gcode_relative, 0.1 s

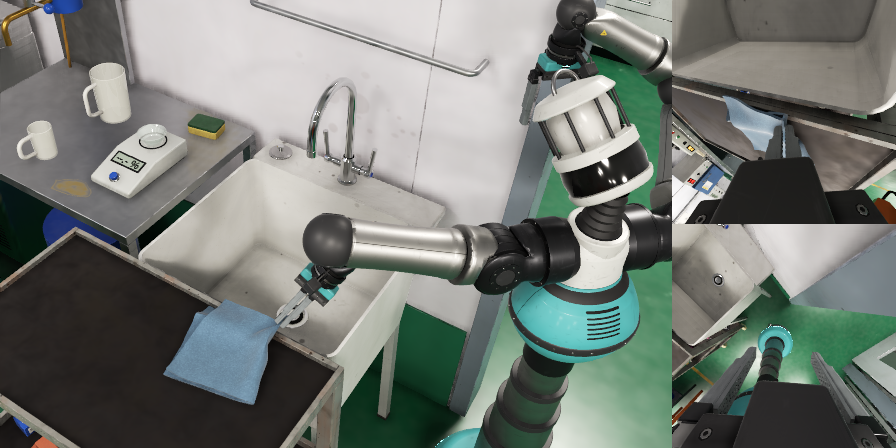R 334 -61 1287, 0 0 -100, 0 -100 0, 80. L 208 511 927, -2 61 -79, -63 -63 -46, 4. Camera -708 677 2072, 70 -21 -68, -24 -97 4

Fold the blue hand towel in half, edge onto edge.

T2 G91 G1 X-0.8 Y-0.7 Z-2.1 A0.1 B-0.6 C-0.2 S0.0
